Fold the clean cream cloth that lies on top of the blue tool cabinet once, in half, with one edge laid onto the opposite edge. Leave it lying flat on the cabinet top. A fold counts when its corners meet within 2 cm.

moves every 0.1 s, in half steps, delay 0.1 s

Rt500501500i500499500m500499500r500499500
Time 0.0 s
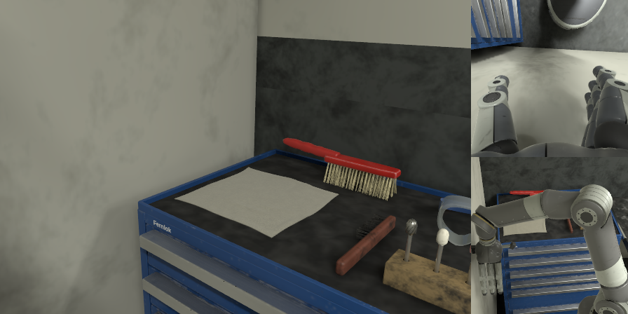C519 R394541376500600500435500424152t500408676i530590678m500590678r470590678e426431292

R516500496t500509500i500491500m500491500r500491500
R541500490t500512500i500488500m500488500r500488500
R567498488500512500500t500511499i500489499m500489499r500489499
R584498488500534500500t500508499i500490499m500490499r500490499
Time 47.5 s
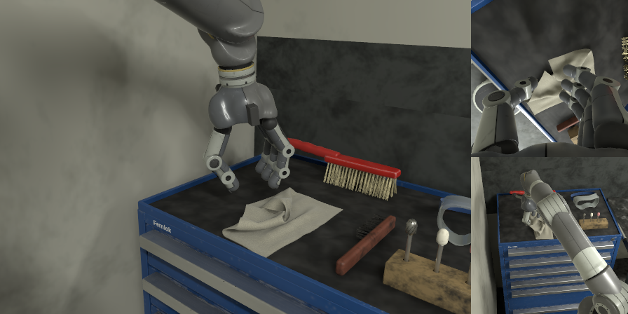C519 R508571432515598512596483524045t500465676i530533678m500533678r470533678e447473343

R500518500494586500500
R500520503496584501500
R500518503494582503500
R500516503496576504500
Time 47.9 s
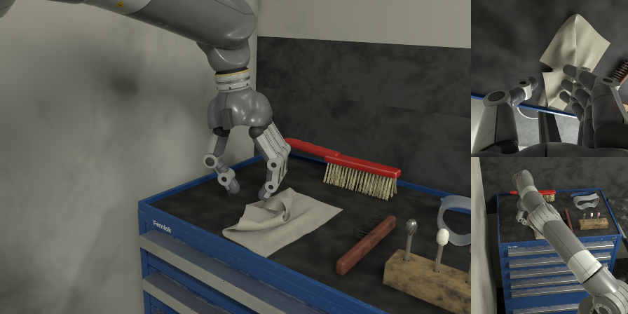C519 R508574432517598497590483461045t500465676i530533678m500533678r470533678e444487350

R500516503497566503500
R501512501497556503500
R501512501499544504500
R503518500500524503500
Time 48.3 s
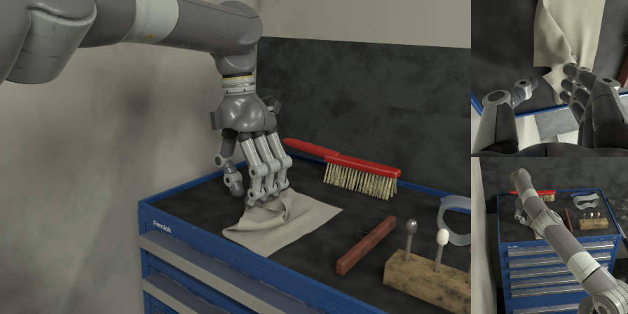C519 R508577432511599487562483424045t500465676i530533678m500533678r470533678e452501354

R501524499
R499522499
R500516500
R501510501
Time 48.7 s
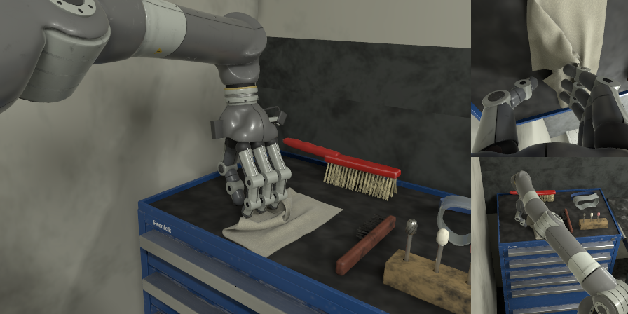C519 R508582432509599487557484420045t500465676i530533678m500533678r470533678e455506354

R500506500
hold
Rt500499500
hold
hold
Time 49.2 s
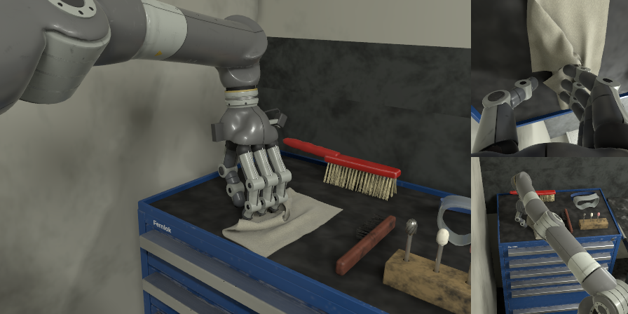C519 R508583432509599487557484420044t500465676i530533678m500533678r470533678e455506354

R501504499506500503500t500502500i500499500m500499500r500499500
R501504496510500507500t500505499i500497499m500498499r500497499
R503504494510500507500t500507499i500496499m500496499r500495499
R501502496507500504500
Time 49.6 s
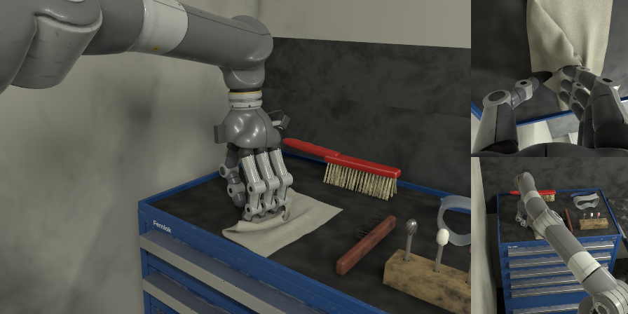C519 R508584432506599492558490419041t500468675i530532678m500532678r470532678e454502354

R501500496t500507499i500496500m500496500r500496500
R501498496t500506499i500496500m500495500r500496500
Rt500498501i500502501m500502501r500501501
Rt500501500i500499500m500500501r500499500
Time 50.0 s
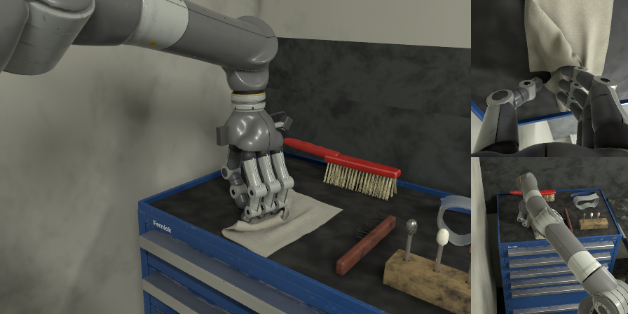C519 R509584431505600494558493419029t500475674i530527677m500527677r470527677e452499353

R500500500t500504500i500497500m500498500r500497500
Rt500506499r500496499
hold
Ri500498500m500498500r500498500
Rt500501500m500498500
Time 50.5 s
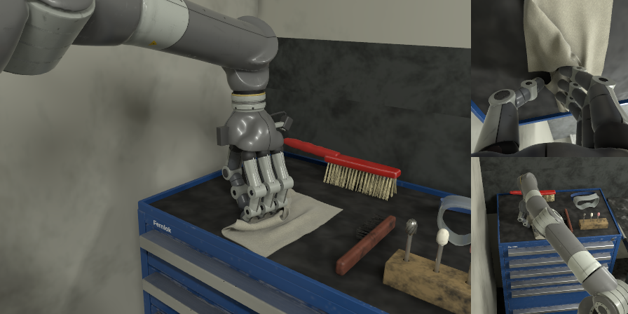C519 R509584431505600494558492419024t500478674i530525677m500526678r470524677e452499353

Rt500502500i500498500m500498500r500498500
R503498497501500501500t500503500i500498500m500497500r500497500
R504498493503500503500t500504499i500497499m500497499
R506498492507500504500t500504499i500497499m500497499r500497499
R504498493508500506500t500504499i500497499m500497499r500497499
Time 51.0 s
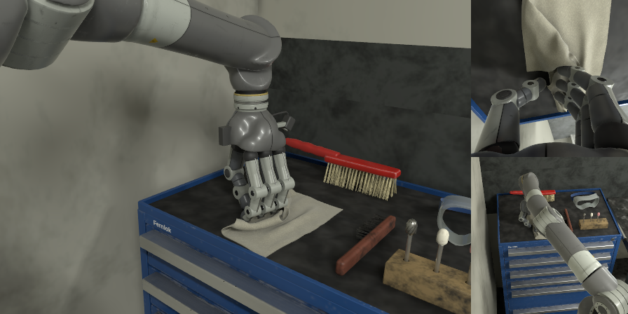C519 R510584430503600496558495419017t500482674i530522677m500522677r470521677e452498353

R504496493508500506500i500498500
R504496493508500506500i500498500m500498500r500498500
R503494494t500502500
Rm500498500r500498500
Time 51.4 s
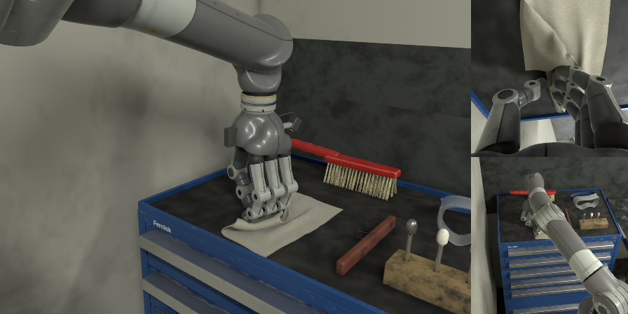C519 R510583429499600502558502419012t500485673i530520677m500520677r470519677e452492351

R500496500496500499500t500502500i500498500
R500496500494500497500m500498500r500498500
R501498499t500502500
Ri500498500
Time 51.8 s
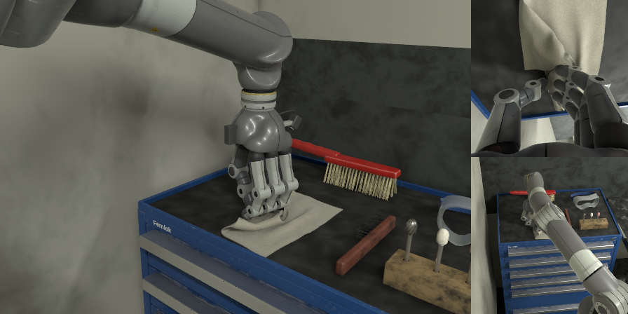C519 R511582429500600500558500419008t500486673i530518677m500518677r470517677e452493351

Rt500502500m500498500r500498500
hold
Rt500502500i500499500m500498500r500498500
Ri500498500
Rt500502500m500499500r500498500
Ri500498500m500498500
Rt500502500
Ri500498500m500498500r500499500
Rr500498500
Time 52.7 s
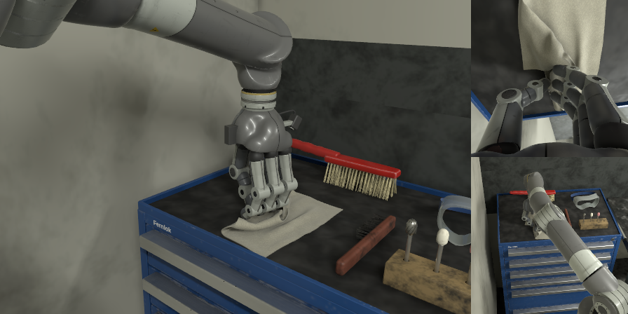C519 R511582428500600500558500419000t500491673i530514677m500514677r470513677e452493351

Rt500502500m500498500
Ri500499500
Ri500498500m500497500r500499500
Rt500502499r500499500
Rt500503499r500498500
Ri500499500m500496499
Ri500499500
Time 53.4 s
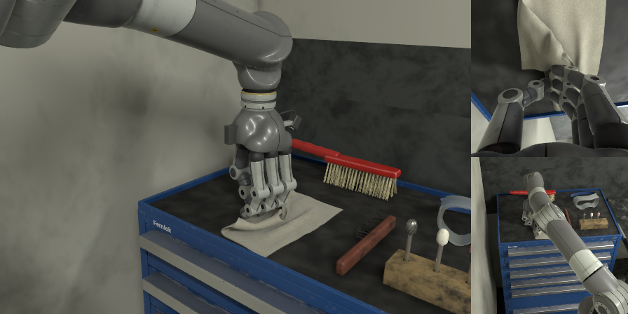C519 R511582428500600500558500419000t500491673i530511676m500514678r470510677e452493351

hold
R499494499500498500500i500499500r500499500
R496482496499496499500t500504499
R490470493499494499500
R483464491499492499500i500499500
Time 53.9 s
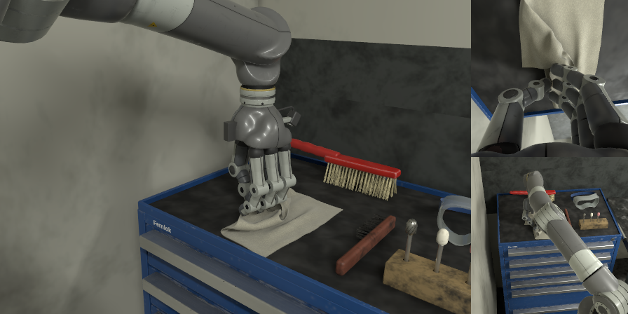C519 R510580428501600499560499420000t500492674i530510676m500514678r470509677e452492351

R476464493497490497500m500495499r500499500
R466470494497490497500
R462476496497490497500t500504498i500499500
R459478496497488497500m500494498r500499500
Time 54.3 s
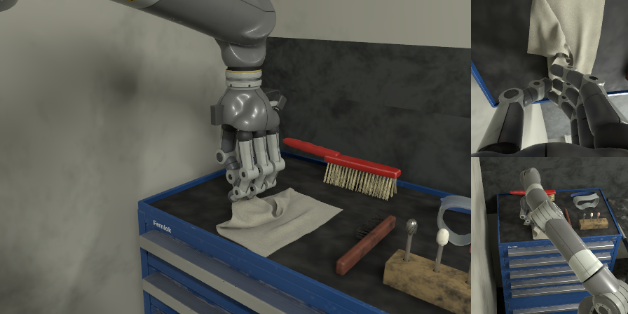C519 R504573426502600498565497424000t500492674i530509676m500514678r470508677e446485349

R458480497496490499500
R456484498496490499500
R456488501497490497500
R455492503499490499500
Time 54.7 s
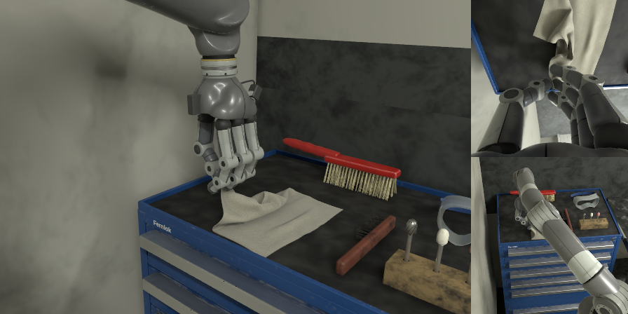C519 R495569426505600496571494430000t500492674i530509676m500514678r470507676e439480348

R455496505497490500500
R460502508496490499500
R467506510497492497500
R470506510499494499500
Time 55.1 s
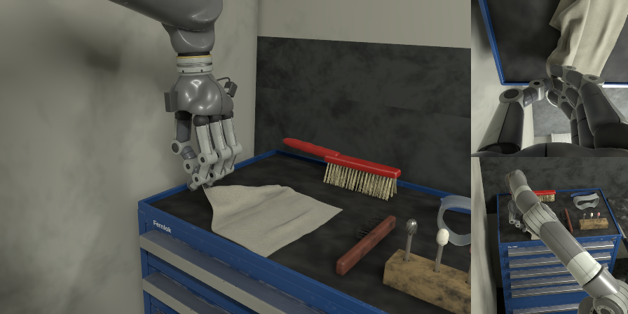C519 R486568427506600495576492436000t500492674i530509676m500514678r470507676e433479347

R476504507499496499500
hold
hold
hold
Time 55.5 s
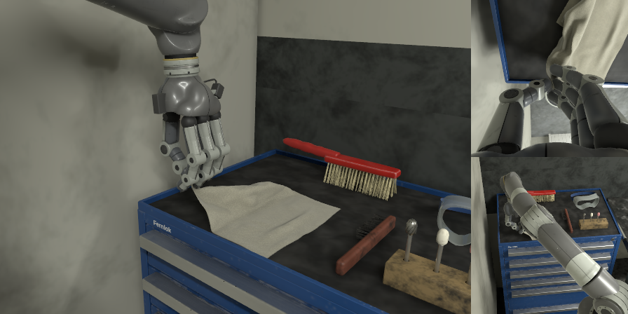C519 R482569429507600494578491438000t500492674i530509676m500514678r470507676e430480347

hold
hold
R507494493506502506500
R517488483510508513500
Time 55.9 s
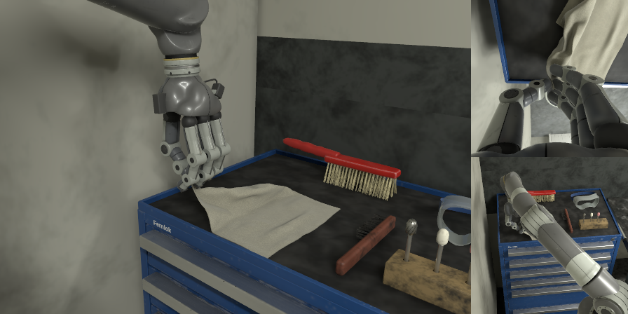C519 R482569429507600495578492438000t500492674i530509676m500514678r470507676e431480348

R530480470513512518500
R536480465513512521500
R541484459513514521500
R546490455515514521500
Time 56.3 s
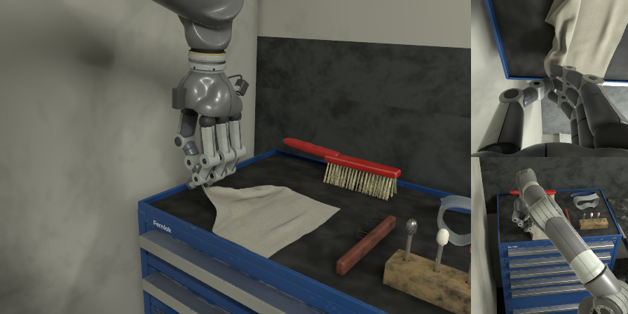C519 R488565422493600504572508431000t500492674i530509676m500514678r470507676e436472343

R546498452517514523500
R544506454517516523500
R544514456515516521500
R543520461514514520500
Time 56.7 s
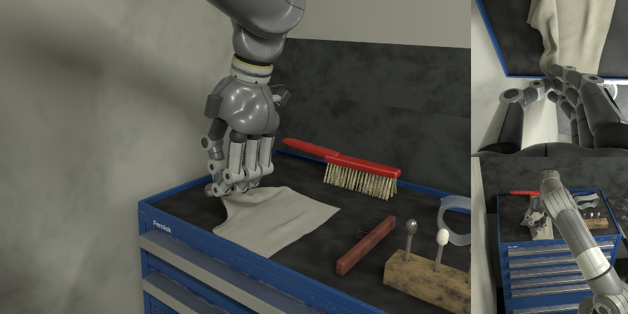C519 R498566413478596518561528426000t500492674i530509676m500514678r470507676e446463337

R538528465511514517500
R533534468507514516500
R527538473504514513500
R523538478504512510500
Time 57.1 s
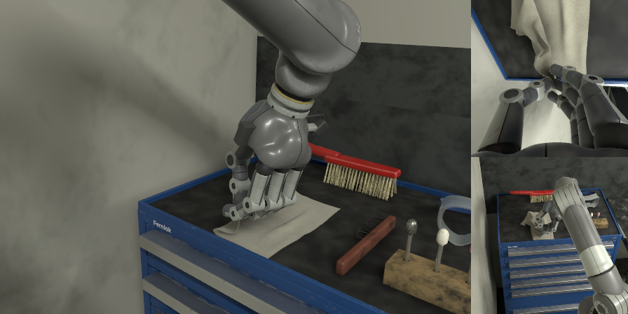C519 R506572405469591528548541422000t500492674i530509676m500514678r470507676e456463334

R517532483504508507500
R513526487503506506500
R506514494
hold
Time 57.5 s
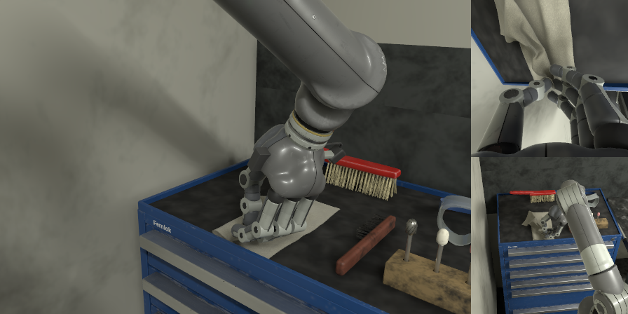C519 R509579402465588532541545421000t500492674i530509676m500514678r470507676e462466335

hold
R501504499496488501500t500505498i500499500
R506508497491476503500
R507508499487472499500t500502499i500501500m500496498r500501500
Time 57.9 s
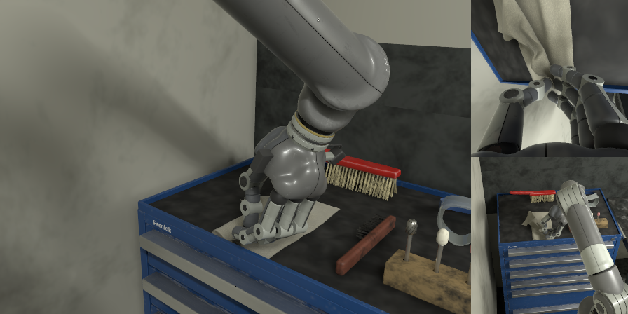C519 R509579402463589528546544423000t500492674i530508676m500514678r470507676e463467335

R507504499486470491500t500495501i500505501m500499499r500505501
R503500497487470487500t500488502i500510502m500504500r500510502
R507500496486474486500t500490502i500506501m500502500r500507501
R510500496485480484500t500488501i500509500m500508500r500510500
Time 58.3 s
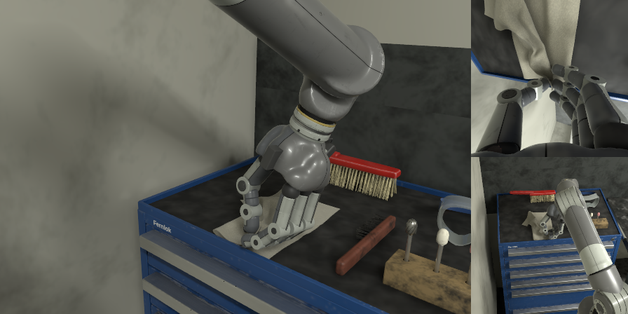C519 R511580401465593511565533431006t500486675i530514678m500515678r470514678e465473338

R509500494486484483500t500495500i500503500m500503500r500504500
R504498493487490484500t500492500i500508500m500507500r500508500
R503496494490496487500t500496500i500504500m500504500r500504500
R503490497493498487500t500495500i500505500m500505500r500505500
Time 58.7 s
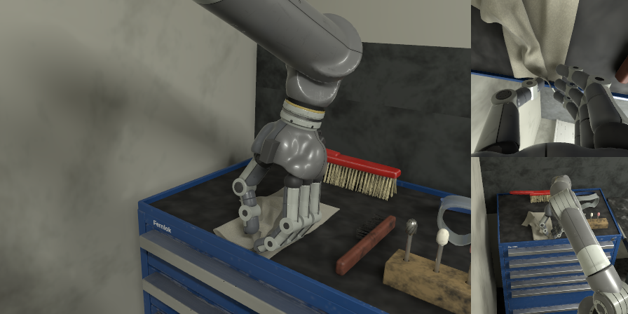C519 R513580399475597498574518435021t500477676i530521678m500521678r470521678e461475341

R504482499494498486500
R500472500497498486500
R499464504500498489500t500496500i500504500m500503500r500504500
R494460520501498490500m500503500r500503500
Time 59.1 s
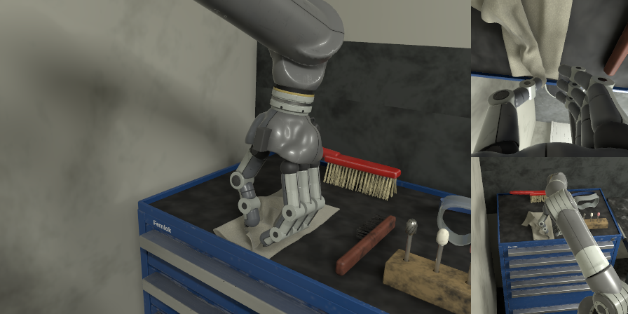C519 R513576399485599495576508436028t500473676i530525678m500525678r470525678e455473341

R491460540501496493500
R484462561501494493500
R485466573503494492500
R485476582504494493500
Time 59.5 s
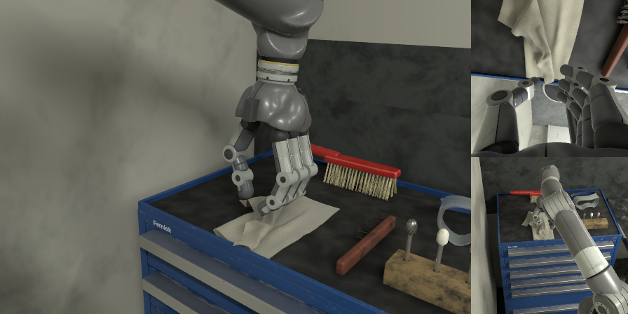C519 R511567410491600496579505439034t500470676i530528678m500527678r470527678e452472342

R487490583504492493500
R491502579504492493500
R492508572504494493500
R494510562506496494500
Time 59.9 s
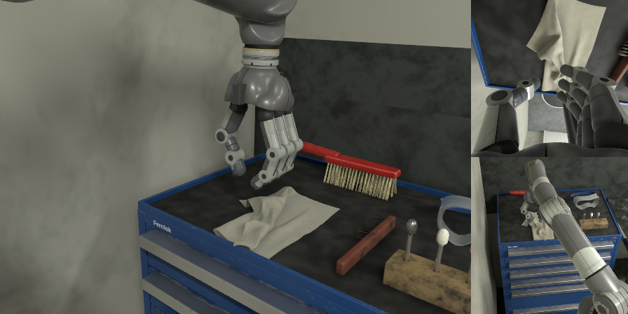C519 R509565427497600498582501443034t500470676i530528678m500528678r470527678e454483347

R495510552504496496500
R498506530503498497500
hold
R500498500
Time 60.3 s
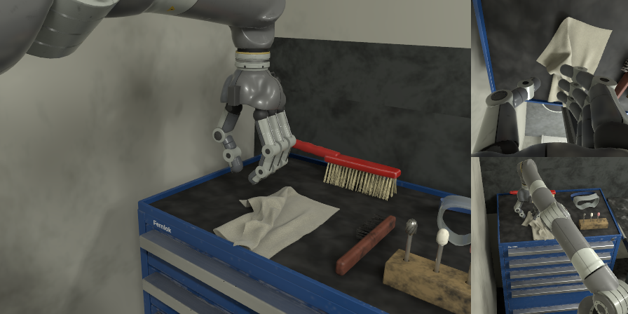C519 R508567436500600499583499445034t500470676i530528678m500528678r470527678e459495350

hold
R503502503t500503500i500497500m500497500r500498500
R508514514501492499500t500503499i500499500m500498500r500499500
R515530524503486497500t500502500i500498500m500498500r500498500
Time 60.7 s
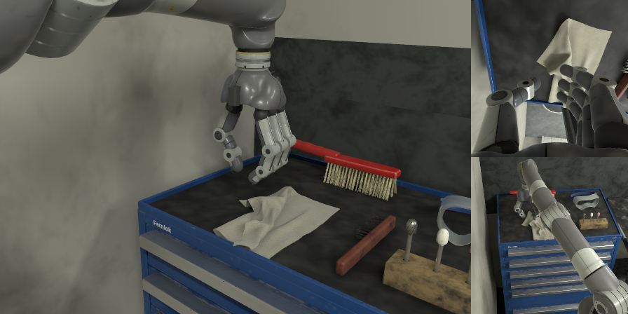C519 R508567437500600500584500446032t500471676i530527678m500526678r470527678e460495350

R518542527503484497500t500504499i500498500m500498500r500498500
R514544523503484497500t500501500i500499500m500499500r500499500
R507546513503484497500t500504499i500498499m500497499r500498499
R503546506504484496500t500499501i500500501m500501500r500500501
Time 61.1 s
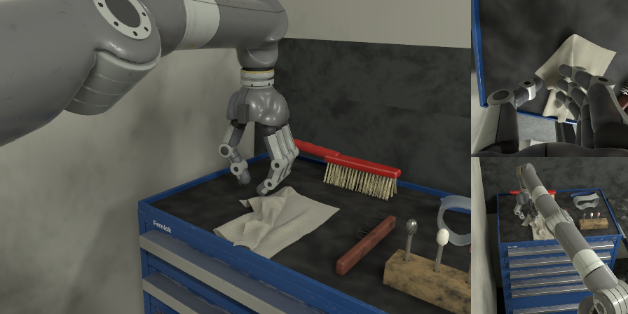C519 R512576442503600502590498456027t500474675i530525678m500525678r470525678e467508351

R499536504503490497500m500501500
R499520501i500500501r500501501
R503514500
R500510500
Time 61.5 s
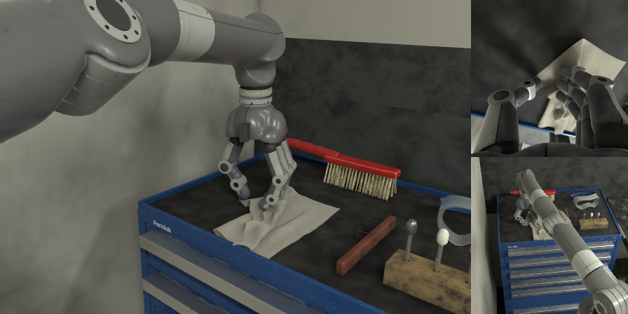C519 R512583442504600503592498462028t500473676i530525678m500525678r470525679e465508352

R499506501
R499504501
hold
hold
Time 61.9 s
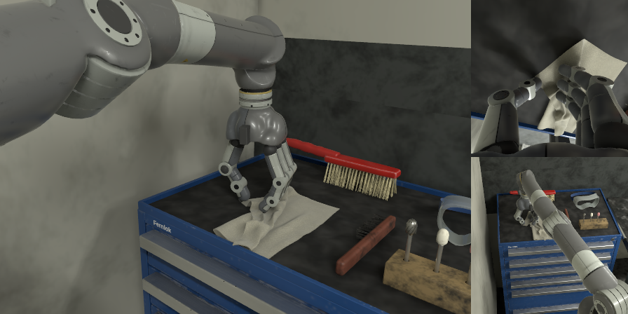C519 R512584442504600503592497462029t500473676i530525678m500525678r470525678e465509352

hold
R500506500
Rt500502500i500498500m500498500r500498500
R501508499t500506498i500496498r500497499
R504506499t500512496i500493498m500495499r500494499
R504506499t500516495i500492498m500493498r500492498
R504506499i500493499m500493498
R504504499t500509497i500494499m500494499r500494499
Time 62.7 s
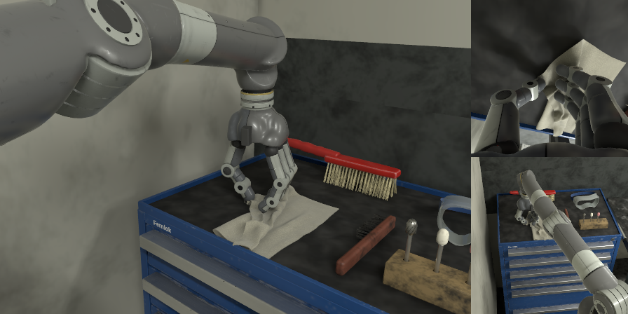C519 R513584442504600503592497462014t500483673i530519677m500520677r470520676e465509352

R506504500t500506498i500495499m500495499r500495500
R506504500t500504499i500496499
R504504499t500503500i500497500m500497500r500497501
Rt500503500i500497500m500497500r500498501
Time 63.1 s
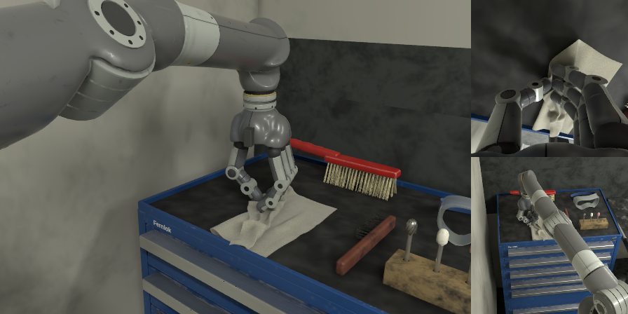C519 R514585442504600503592497462000t500492670i530512676m500514676r470512675e466509352

Rt500503500m500497500r500498501
Ri500497500m500497500
Rt500500501i500499500
Rt500498502i500501501m500499500r500502501
Rt500499501i500500501m500498500r500501501
